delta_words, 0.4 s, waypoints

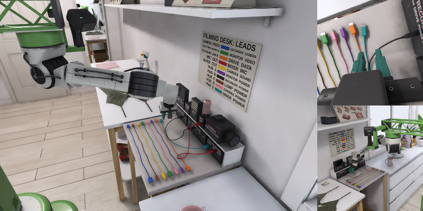R 40 608 973, -9 91 41, 97 0 23, 24. Base. Camera 1492, 0 48 88, 100 1 0

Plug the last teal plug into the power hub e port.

R left 8 down 13 away 18 ccw 4 B500500500
